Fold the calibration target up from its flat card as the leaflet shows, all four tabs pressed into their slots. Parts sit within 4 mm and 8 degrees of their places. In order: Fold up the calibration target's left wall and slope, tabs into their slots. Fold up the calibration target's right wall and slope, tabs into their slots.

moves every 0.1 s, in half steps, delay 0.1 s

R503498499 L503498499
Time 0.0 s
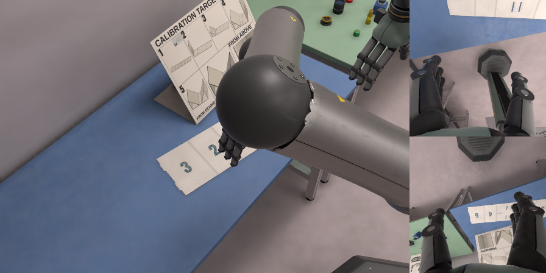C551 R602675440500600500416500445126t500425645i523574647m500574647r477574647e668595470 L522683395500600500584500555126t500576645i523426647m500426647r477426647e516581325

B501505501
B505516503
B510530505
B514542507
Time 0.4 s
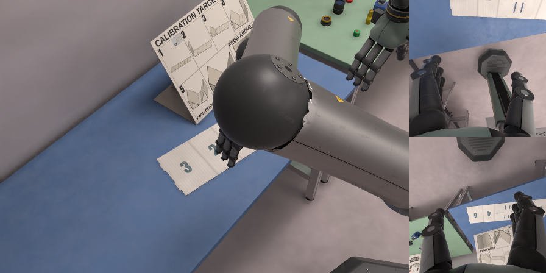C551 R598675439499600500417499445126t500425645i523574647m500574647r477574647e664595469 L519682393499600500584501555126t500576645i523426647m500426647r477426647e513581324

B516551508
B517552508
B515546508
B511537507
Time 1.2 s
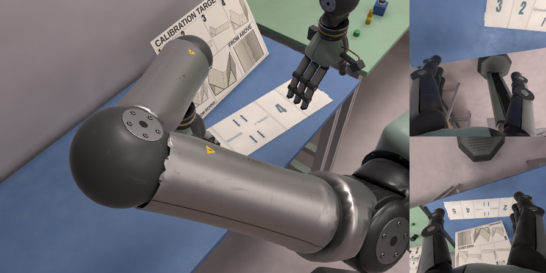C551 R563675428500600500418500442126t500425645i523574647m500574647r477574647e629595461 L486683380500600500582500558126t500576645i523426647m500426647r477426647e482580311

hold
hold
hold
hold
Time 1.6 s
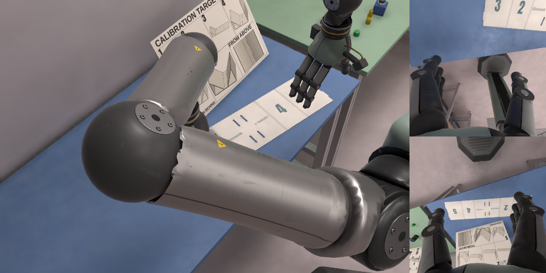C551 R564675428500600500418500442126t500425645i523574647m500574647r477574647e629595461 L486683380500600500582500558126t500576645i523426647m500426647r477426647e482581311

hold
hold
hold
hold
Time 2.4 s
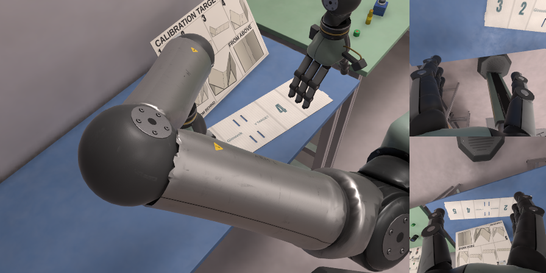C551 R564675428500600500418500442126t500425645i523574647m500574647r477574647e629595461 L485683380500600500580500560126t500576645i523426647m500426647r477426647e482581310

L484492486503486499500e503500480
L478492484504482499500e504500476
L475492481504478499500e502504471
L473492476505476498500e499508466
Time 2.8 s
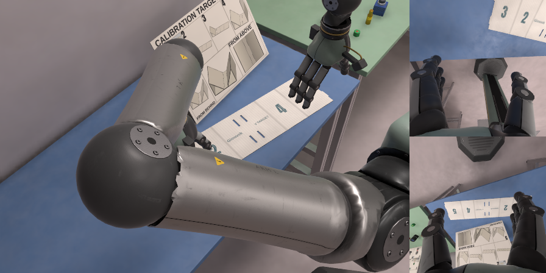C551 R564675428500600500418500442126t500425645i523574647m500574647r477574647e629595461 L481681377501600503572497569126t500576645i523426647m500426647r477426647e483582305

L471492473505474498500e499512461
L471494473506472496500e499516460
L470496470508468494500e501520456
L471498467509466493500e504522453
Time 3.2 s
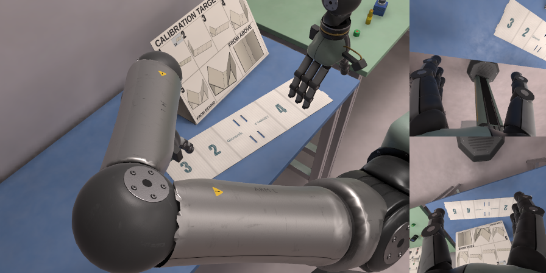C551 R564675428500600500418500442126t500425645i523574647m500574647r477574647e629595461 L474680371503600508556491582126t500576645i523426647m500426647r477426647e482585295

L476502466508466490500e501528454
L479508469508464488500e499534455
L481512470509464486500e499538455
L487516472508464484500e498544457
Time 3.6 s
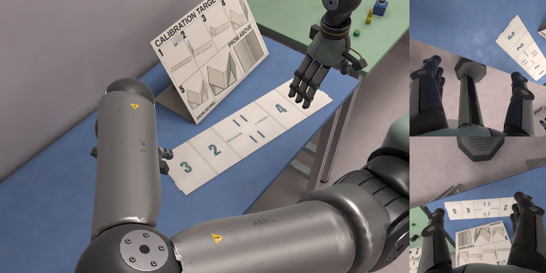C551 R564675428500600500418500442126t500425645i523574647m500574647r477574647e629595461 L468682364508598517531481593126t500576645i523426647m500426647r477426647e483592283

L493522476509464482500e497552461
L497528484509464480500
L503530491508468477500
L511536498507470475500e491566478
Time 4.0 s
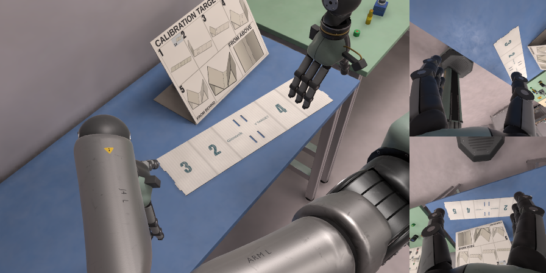C551 R564675428500600500418500442126t500425645i523574647m500574647r477574647e629595461 L466687360517595527501472596126t500576645i523426647m500426647r477426647e483603273

L519538507507472475500e490570486
L526540517505474472500e486576491
L533538526504476470500e483580505
L541540535502480469500e480580514
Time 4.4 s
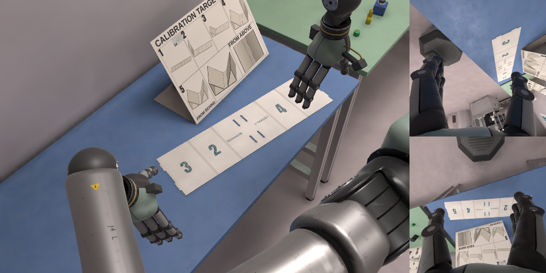C551 R564675428500600500418500442126t500425645i523574647m500574647r477574647e629595461 L470696363530588537475470592126t500576645i523426647m500426647r477426647e481618269

L544538543502486471500
L550534549499488472500e477572534
L555528555497492473500e476566545
L559526561494496475500e476558557
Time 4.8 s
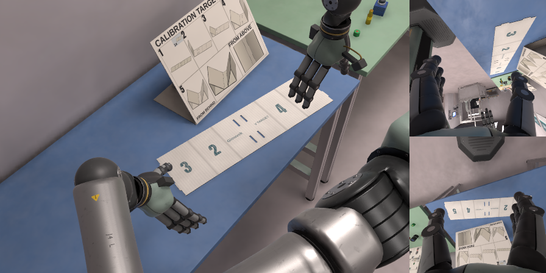C551 R564675428500600500418500442126t500425645i523574647m500574647r477574647e629595461 L480704373545580541459478588126t500576645i523426647m500426647r477426647e477634274

L565520567492498474500e474554569
L563516562488500479500e474538575
L563516556487504483500e477526577
L558512552487506489500e479516579
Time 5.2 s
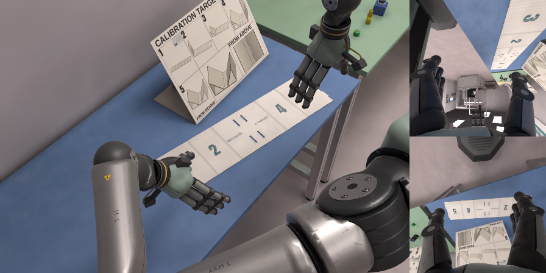C551 R564675428500600500418500442126t500425645i523574647m500574647r477574647e629595461 L493709387558573535455492589126t500576645i523426647m500426647r477426647e471645287

L557510550484506492500e482506583
L549510543482508498500e485496584
L542510536480508502500e487484586
L534510531481508506500e490476583
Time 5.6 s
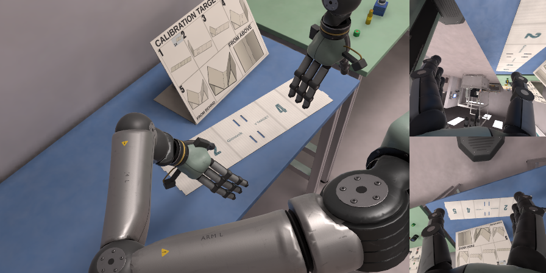C551 R564675428500600500418500442126t500425645i523574647m500574647r477574647e629595461 L505712397563574522461506592126t500576645i523426647m500426647r477426647e467646305

L523508525481508510500e492468582
L514508520480506514500e498462578
L505506515479504518500e501454577
L494502511480504521500e503450571
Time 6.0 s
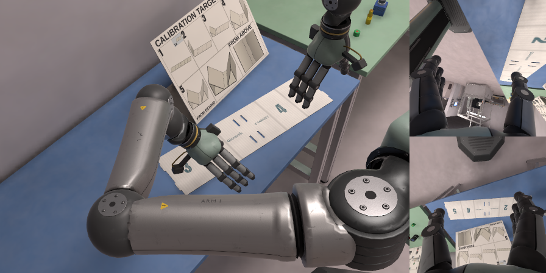C551 R564675428500600500418500442126t500425645i523574647m500574647r477574647e629595461 L508715402558581507464518592126t500576645i523426647m500426647r477426647e466639322

L484498509481502523500e511448565
L476496507483500524500e512444557
L469494504485498524500e514442550
L464490500484498526500e517446548
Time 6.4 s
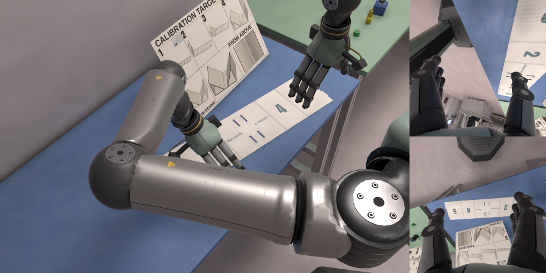C551 R564675428500600500418500442126t500425645i523574647m500574647r477574647e629595461 L503715404543590495461524589126t500576645i523426647m500426647r477426647e467627335

L460484501486496527500e520446545
L458482500489496526500e522446540
L456480497490496524500e522450533
L456476497491494525500e523454531
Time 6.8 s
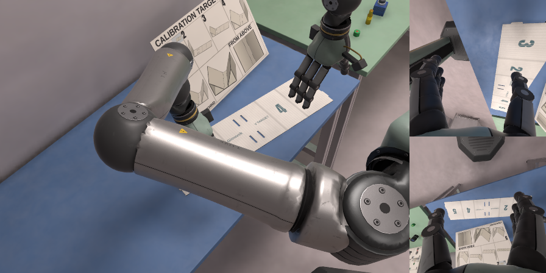C551 R564675428500600500418500442126t500425645i523574647m500574647r477574647e629595461 L493712404526596486454525585126t500576645i523426647m500426647r477426647e471615343

L458474498492494523500e522456527
L461474497493494521500e520464522
L463476496495494520500e519466517
L467478497497494516500e517472517
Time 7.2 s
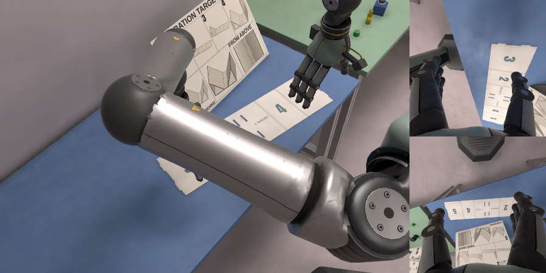C551 R564675428500600500418500442126t500425645i523574647m500574647r477574647e629595461 L483707403511598482446521582126t500576645i523426647m500426647r477426647e475606348

L473480497496496511500e516478516
L480484497497496509500e512484513
L486486497499498508500e509488510
L492490497500500506500e507492509
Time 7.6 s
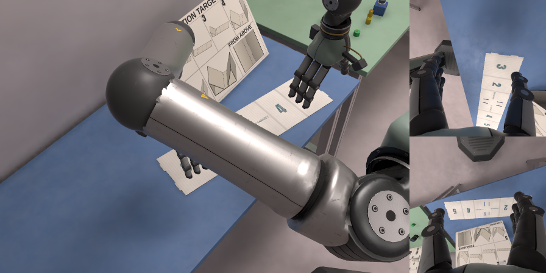C551 R564675428500600500418500442126t500425645i523574647m500574647r477574647e629595461 L477703403503598480442518579126t500576645i523426647m500426647r477426647e478600349

hold
L503498499
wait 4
L503496497
hold
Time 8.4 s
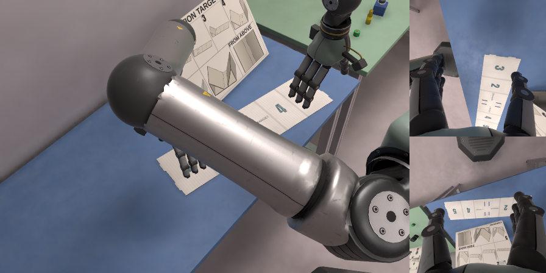C551 R564675428500600500418500442126t500425645i523574647m500574647r477574647e629595461 L476702403501598480442517579126t500576645i523426647m500426647r477426647e479599350

hold
L503498499
R503504499 L503504499
R503518499e497520501 L503516499e502520507
R503534499e497536501 L503532499e502536507
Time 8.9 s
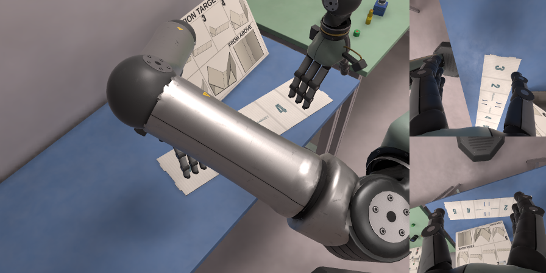C551 R564676428500600500418500442126t500425645i523574647m500574647r477574647e629595461 L476703402501598480442517579126t500576645i523426647m500426647r477426647e479599349

R503546499e497546501 L503546499e501548509
R503546499e497546501 L503546499e501548509
R503544499e497546501 L503544499e502546507
R503536499e498540499 L503536499e502542505
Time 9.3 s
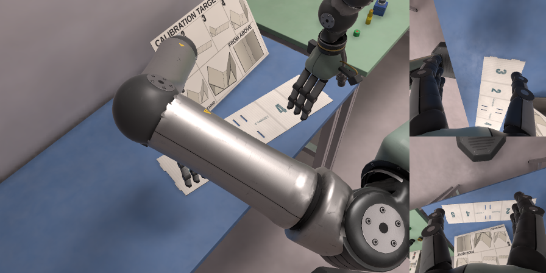C551 R564686428500600500418500442126t500425645i523574647m500574647r477574647e628604461 L476714402501598479442518579126t500576645i523426647m500426647r477426647e479608350

R503538499e498542499 L503536497e502544505
R503542499e498544499 L503540497e502546507
R503536499e498540499 L503536499e502542507
R503524499e501532498 L502524501e503534503
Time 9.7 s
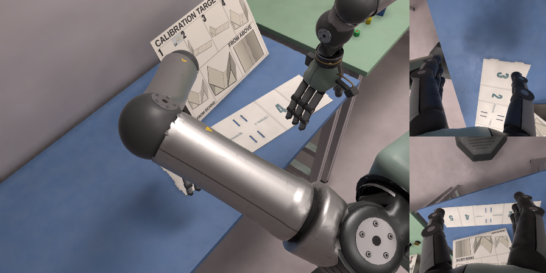C551 R564695428500600500418500442126t500425645i523574647m500574647r477574647e628613461 L476723402501598479442518579126t500576645i523426647m500426647r477426647e479617350

Re501518498 L502508501
hold
hold
hold
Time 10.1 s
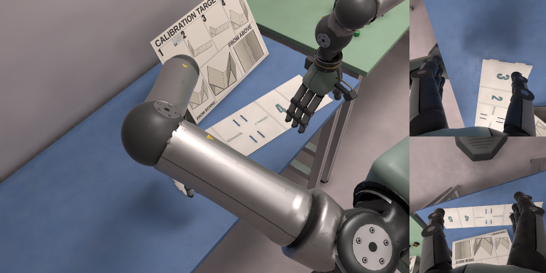C551 R564697428500600500418500442126t500425645i523574647m500574647r477574647e629617461 L476724403501598480442517579126t500576645i523426647m500426647r477426647e479621349

hold
R500508513e503494497 L497500497
R498518531e510486495 L493504495
R488532557e509482493 L491512495
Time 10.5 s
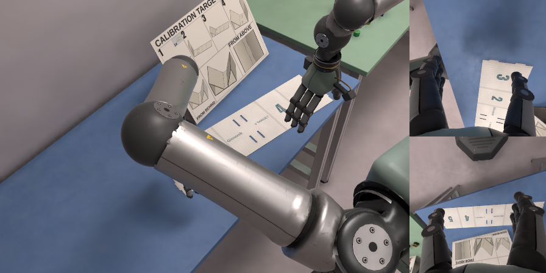C551 R564699430500600500419500442126t500425645i523574647m500574647r477574647e629617461 L476725402501598480442517579126t500576645i523426647m500426647r477426647e479621349

R480544580e500478487 L493522495
R480550593e493482489 L493528495
R483552596e489506500 L496528494500498500500
R487560591e486538516 L499526496
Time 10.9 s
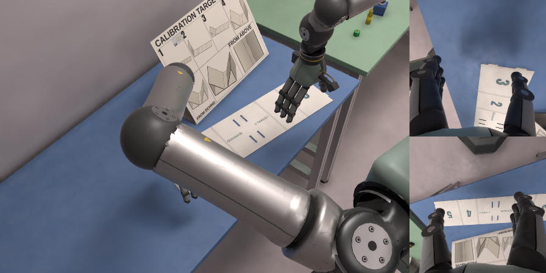C551 R559709448501600500418500442126t500425645i523574647m500574647r477574647e630612459 L474730401502598480442518579126t500576645i523426647m500426647r477426647e478624350

R489570587e481556523 L501528496
R489572585e478554520 L501528498
R491572581e474552514 L501528496
R489576574e469554510 L499526496e495528509
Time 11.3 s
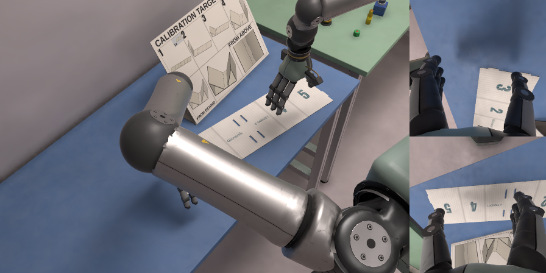C551 R556724468501600499418500442126t500425645i523574647m500574647r477574647e626622462 L473737401502598479441518579126t500576645i523426647m500426647r477426647e477627351

R490582564e466558507 L499524496e493534508
R495578545 L501522496e495528509
R500568523e484554509 L503518499499500502500e499520510
R503550510e495548509 L504512499
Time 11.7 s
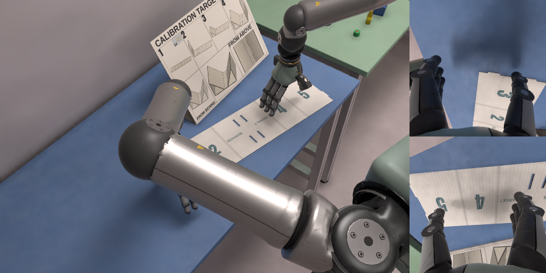C551 R554741481501600500418500442126t500425645i523574647m500574647r477574647e620633464 L473742401502598479441518579126t500576645i523426647m500426647r477426647e475633351

R504530501e500534506 L504506499500500500500
R503510499e497520503 L503500499
Re496510501
hold
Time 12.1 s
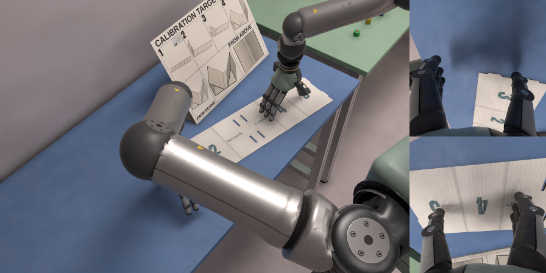C551 R555747481500600500418500442126t500425645i523574647m500574647r477574647e620640466 L473744401501598479441518579126t500576645i523426647m500426647r477426647e475634351

R503500499
hold
hold
R503498497
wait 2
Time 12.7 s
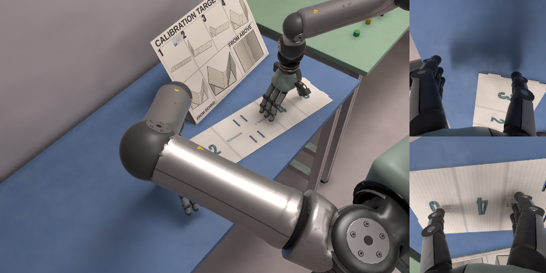C551 R555747481500600500418500442126t500425645i523574647m500574647r477574647e620640466 L473744401501598479441518579126t500576645i523426647m500426647r477426647e475634351

hold
R502512501500498500500 L501514503
R502526501 L500526506
R499528502 L504522506
R497520501 L511512506
